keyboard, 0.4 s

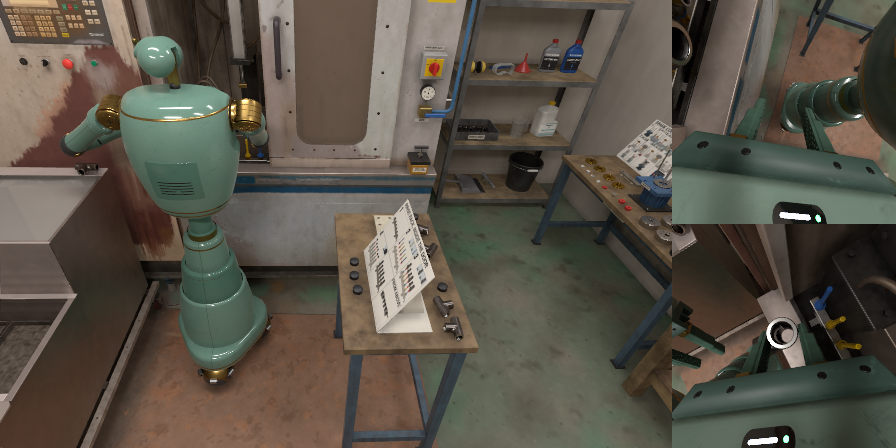R -649 850 1844, -54 83 13, 23 0 97, 38. L -687 913 1680, 55 83 4, 7 1 -100, 51. Base. Camera 1991, 2 61 80, 100 -3 0

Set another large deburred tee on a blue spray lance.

R> a36 f2 w47 x38
